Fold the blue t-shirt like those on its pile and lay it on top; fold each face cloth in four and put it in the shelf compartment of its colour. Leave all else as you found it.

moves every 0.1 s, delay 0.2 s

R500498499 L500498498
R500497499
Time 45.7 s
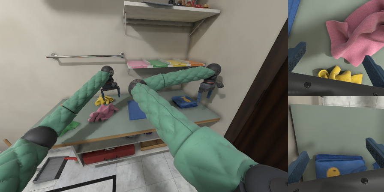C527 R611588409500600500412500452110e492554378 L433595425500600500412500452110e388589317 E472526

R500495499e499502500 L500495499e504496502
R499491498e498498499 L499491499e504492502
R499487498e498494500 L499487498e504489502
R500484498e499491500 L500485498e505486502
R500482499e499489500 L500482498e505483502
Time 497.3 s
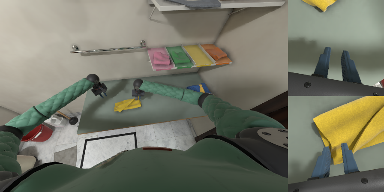C555 R485699378491600499401491486022e609637335 L408684377505600500425504434022e336620271 E491554

R501500498 L497497501
hold
hold
hold
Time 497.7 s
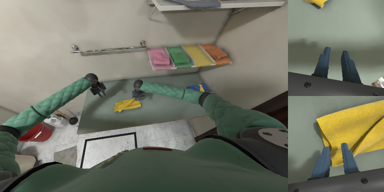C555 R485699377491600499402491480022e610636336 L406683377505600500422504437022e335619271 E491554

R499502500498503501478
R497506502497507503500
R495509503496511504500
R493509504495513505500
R490508502494514505500
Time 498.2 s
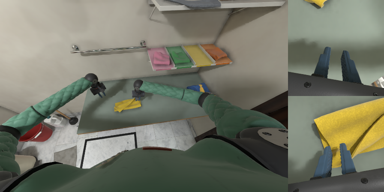C555 R485701378490599497402489484005e609637335 L406683377505600500422504437022e335619271 E491554

R489507500494514504500
R486504498494514504500 L497498500
R485503497493514504500 L492498501
R483502496493514504500 L488498501
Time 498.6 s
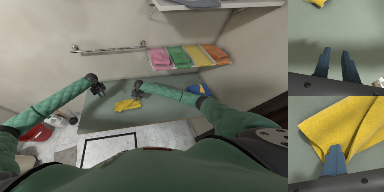C555 R481705379482598492402483505000e606642332 L406683377505600500422504437022e335619271 E491554

R481502495493514503500 L487497501
R479501492495511502500 L489497500501502500500
R478499491496508500500e477506502 L491497500501504500500
R476498489496506499500e475504504 L492497500500505500500
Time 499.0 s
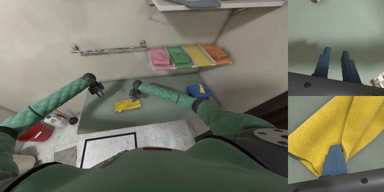C555 R472707377475596485407480529000e598649328 L401683378505600500422504437022e333618269 E491554

R475498488496506499500 L492497500500505501500
R474499487497506499500 L491497500500505501500
R475498488497505499500 L491496500501505500500
R475497488497503499500 L490495501501505500500
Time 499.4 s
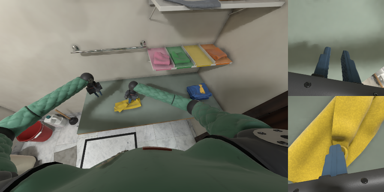C555 R463707374474595483409482538000e592651329 L398683378505600501418504442022e332616268 E491554

R477497489497503499500 L491496500500506500500
R475497491498502499500 L490496500500506500500
R474497493498502499500 L489496500500506500500
R473495496497501500500 L487496501501506500500
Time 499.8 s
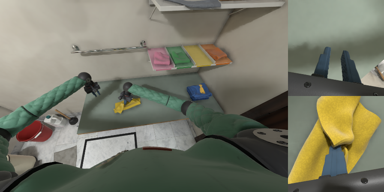C555 R452706369475595480411486544000e580654329 L393682379505600501414505450022e331614267 E491554

R474492499497500500500e469496509 L487497501501506500500
R477490503e471493512 L488498501500507501500
R482488506500500499500 L490498501500507501500
R487487509500500498500 L493498501500506500500
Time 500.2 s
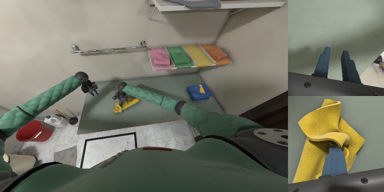C555 R441704368476594476412489545000e570653331 L388681379505600501410505458022e329611266 E491554

R490484511500499498500 L495497500501505500500
R493485511 L497498500501504500500e501498505
R497489508500500499500 L498498500500503500500
R500492505
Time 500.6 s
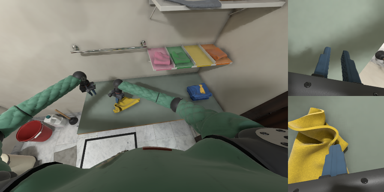C555 R435700371478595476411491545000e564650334 L385681380505600501406505465022e329610265 E491554

hold
hold
R501499499
R501499500500500500540 L502498497501501501522
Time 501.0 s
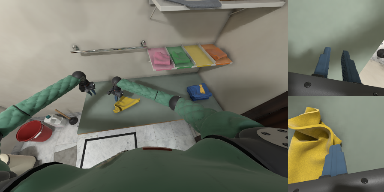C555 R434697374479595476411492545000e562648336 L384681380505600501406505468022e328609266 E491554

R502498503501500499540 L505499490502504502500
R503497507502500498540 L508500480502507503500
R505497510503501497536 L513501471503510504500
R506497512503501497500 L517501466504512505500
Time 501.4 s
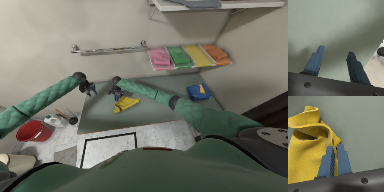C555 R435697375481595477411493545029e562648337 L386681376503600502404503473044e327609263 E491554

R507497513504500497500 L520502463505514506500
R507497512504500497500 L521503466505514506500
R507498510503501496500 L521503469505514506500
R506498510503501496500 L522503471504514506500
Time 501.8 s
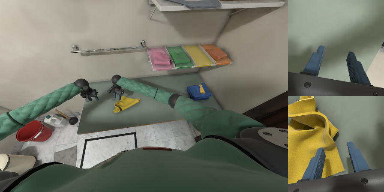C555 R437697380484597481411494545044e562646339 L392683364497600508401498489044e324607257 E491554

R505498509503500497500 L522503474504514507500
R506498508504500497500 L523503475504514508500e502504501
R506499507503501497500 L525504476504513509500e504507504
R506500505503501497500 L526505477503512509500
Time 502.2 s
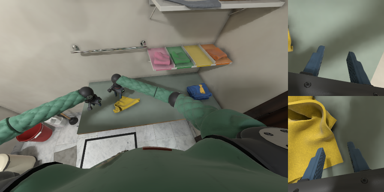C555 R439697384489598486411497546044e561643341 L401685353490598516401488509044e323607252 E491554

R506501505502500497500 L530507476503512510500
R507502504502500497500 L531508479503512510500
R506502505503500497500 L532508482503512510500
R506503505503500497500 L533508485503511510500
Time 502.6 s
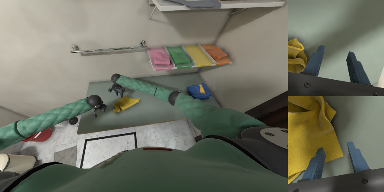C555 R441697387493599489411499546044e561642343 L412687343480595523407474525044e325611254 E491554

R505503504503501497500 L533508488504511510500
R505503504502501497500 L534509491504512511500
R505503504502500497500 L534509496503512511500e524521525
R506504504502500497500 L532509501502511511500
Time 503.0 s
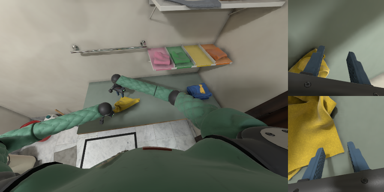C555 R442699389498600493412501547044e561641343 L425691338471590532417460538044e332620259 E491554

R506505504502500497500 L532510503502510512500
R506505504502500498500 L532511504502510512500
R505505504502500499500 L532511505502509512500
R505505503501500499500 L528510506502508511500
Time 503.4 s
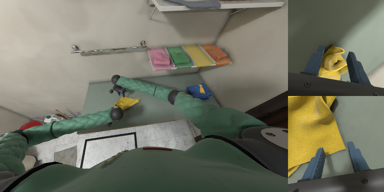C555 R445702392502600496412504547044e560640344 L440697339462583541434444550044e345632271 E491554

R504504502501500499500e494497503 L524508506501506508500e524511523
R503502501501500499500e494496504 L517505506501504506500e517506519
R502501500 L510503504
L504501500500501501500
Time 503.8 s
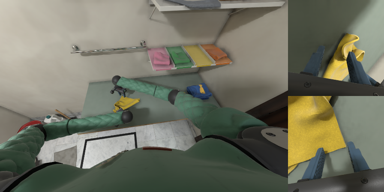C555 R445704393504600498412504547044e560640344 L448700341456577546445436554044e353637278 E491554

hold
hold
R502499500 L502495501500496500488
L502492502499492499500
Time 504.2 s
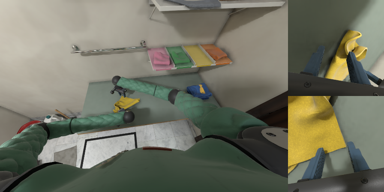C555 R446704393504600498412505547044e560640345 L450701342455576547447435555044e356638281 E491554

R502500500 L502491504498488499500
R502502500 L500491507498485499500
R501503500 L498493509499483499500
R501504499 L495496510500483499500
